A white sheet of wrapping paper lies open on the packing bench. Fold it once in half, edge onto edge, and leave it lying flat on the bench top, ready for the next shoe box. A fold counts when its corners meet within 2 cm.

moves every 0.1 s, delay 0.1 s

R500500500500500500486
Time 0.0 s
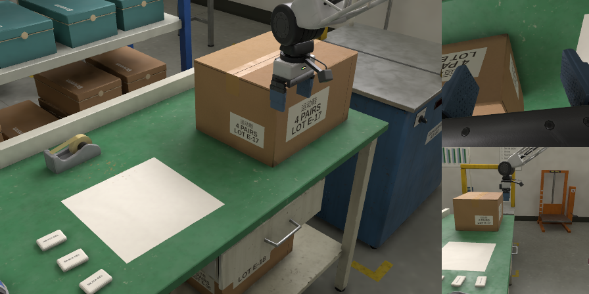C533 R543640514500600500431500428094e615513398

R493502496500505500500
R482504491500512500500
R470508485500519500500
R461511481500525500500
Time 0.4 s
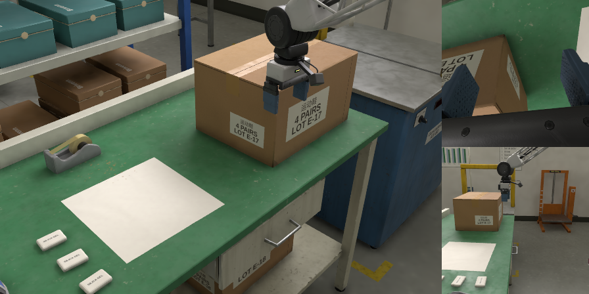C533 R538641511500600500423500436089e614513398

R455514479500529500500
R452515479500530500500
R451517481500530501500
R451520482500530501500
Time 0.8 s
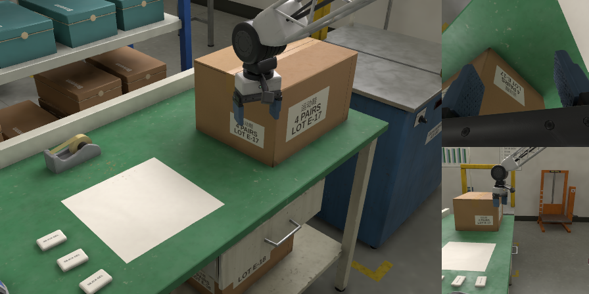C533 R519647502501600500404501473080e606515399

R450523483500530500500
R448524484500530500500
R448528485500529501500
R447530487500528501500
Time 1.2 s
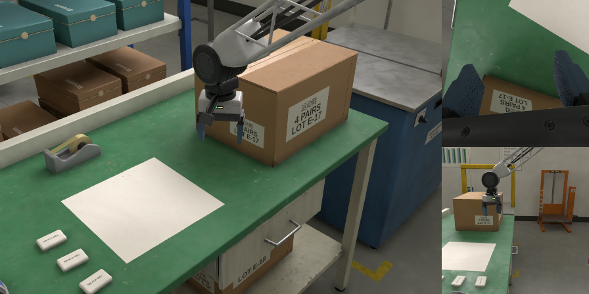C533 R498656495501600500401501517080e593520403

R448533488500527501500
R449535490500526500500
R451538492500523500500
R452540494500520501500
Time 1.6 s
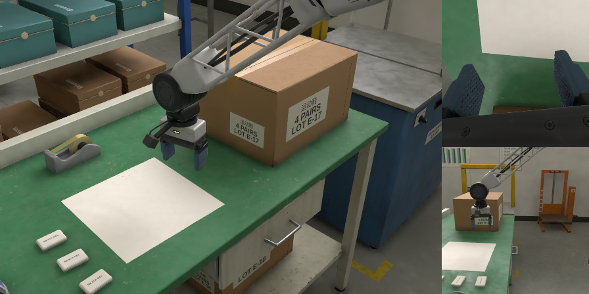C533 R476671490501600500415501553080e577529409

R455543496500516501500
R459547498500513501500
R467542499500509501500
R478531500
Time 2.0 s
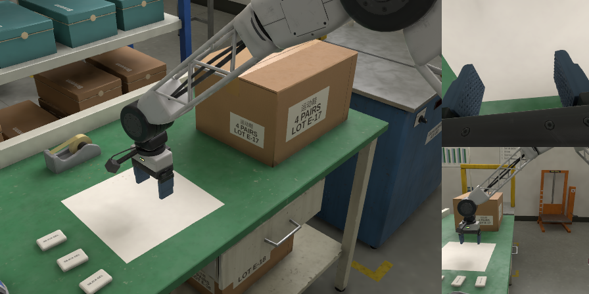C533 R457689488500600500429500571080e559541415

R488517501
R496508500500500500500
hold
hold
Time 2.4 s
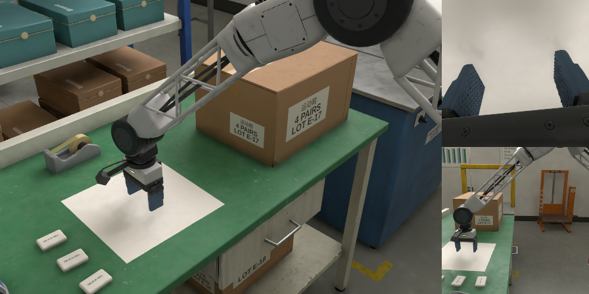C533 R453696488500600500431500572080e553548418

hold
R500503501
R500505500
R501506500
R500505500
R500506500
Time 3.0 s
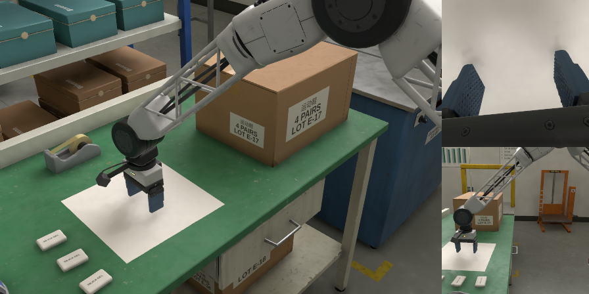C533 R453697488500600500431500572080e552548418

R500506500
R500506500
R500506500
R500506500
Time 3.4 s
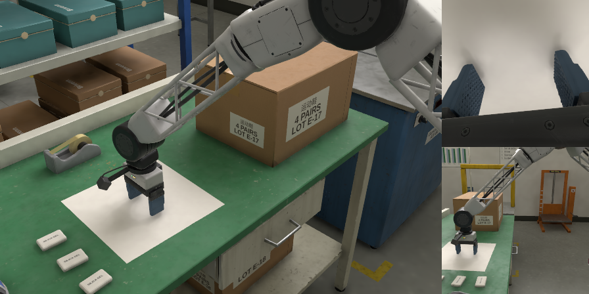C533 R453700488500600500431500572080e551549419

R500506500
R500506500
R500500500
hold
hold
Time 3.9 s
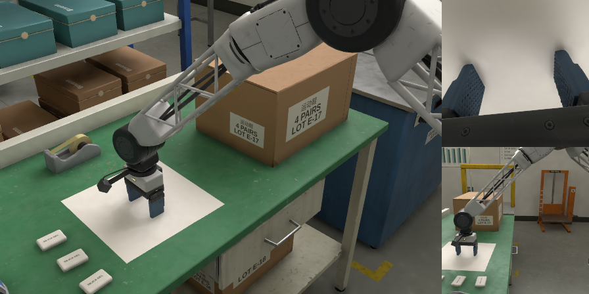C533 R453701488500600500431500572080e551550419

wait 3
R500501500
R502502499
R510503495500499500500
R519503491500498500500
R528503487500497500500
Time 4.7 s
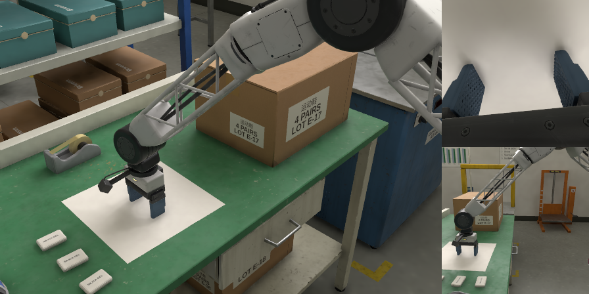C533 R455701487500600500430500572080e551549419

R535503484500497500500
R538503482500496500500
R539503481500496500500
R539503481500496500500
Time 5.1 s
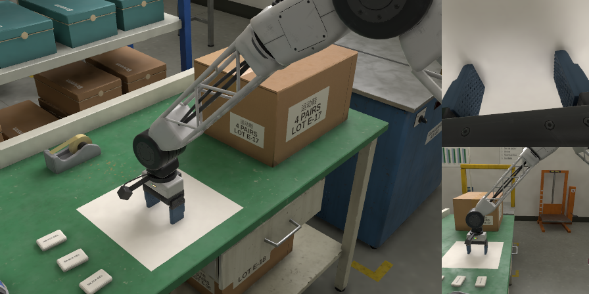C533 R467701481500600500427500568080e559543415

R539503482500496500500
R539503482500496500500
R537503482500496500500
R529503485500497500500
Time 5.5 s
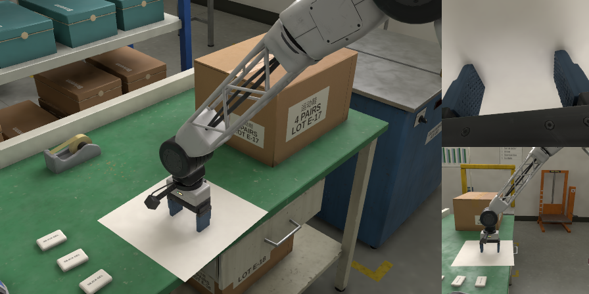C533 R483701474500600500423500564080e568537410

R520501490500498500500
R511495495
R506487497501499502500
R513480491508500510500e525475481
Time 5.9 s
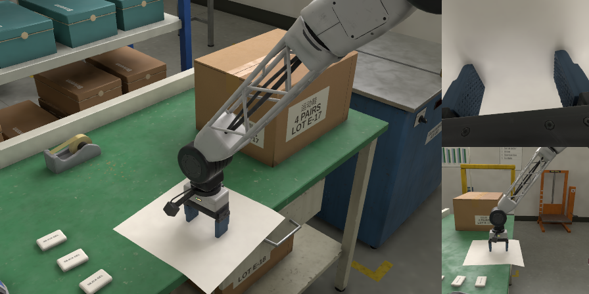C533 R492701470500600500421500561080e574533407

R524478483516500520500e538463470
R529482479520500525500e544466466
R529487478520500525500
R528492478519500525500
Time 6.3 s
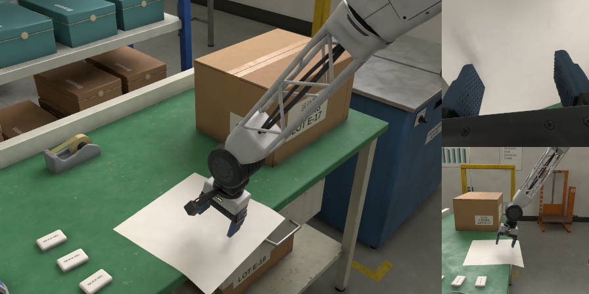C533 R500693464476595519425470558080e588521396

R527496478519500524500
R526500479519500524500
R524506482519500523500
R521510484518500523500e500520501
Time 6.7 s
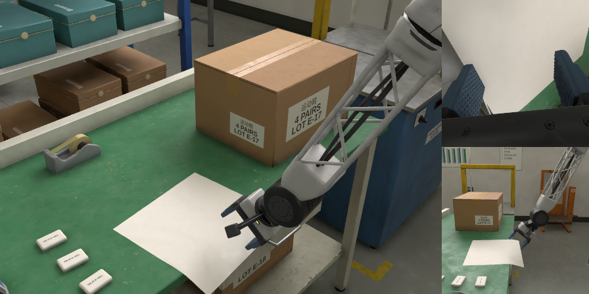C533 R512691455446573542443431544080e600518387

R517515487517500523500e497532503
R514519489517500522500e485540512
R511524491517500521500e471543523
R505526496514500518500
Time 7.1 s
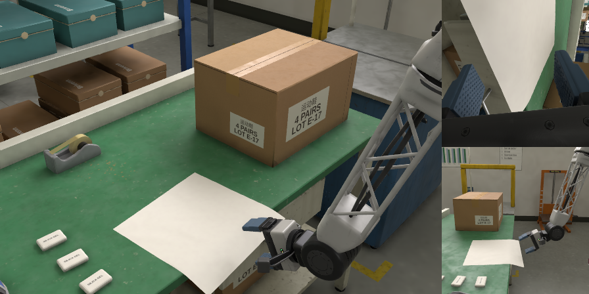C533 R520696449427539556469408524080e598529389

R501524500511500514500
R499514501
R499505500502500502500
hold
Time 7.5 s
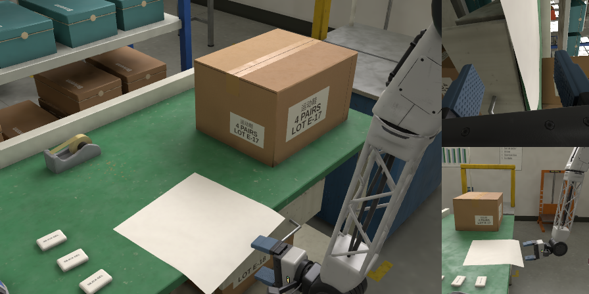C533 R521705448422515560488401509080e585545399

hold
R498500502
R487501510
R475502518500501500500
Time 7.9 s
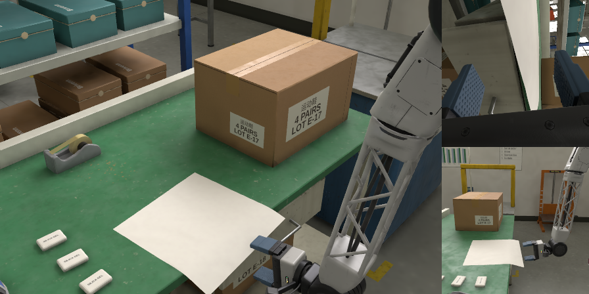C533 R520705449422514560489401509080e585545399

R472502521
R477500518500500500476
R485495512
R493491506500500500460
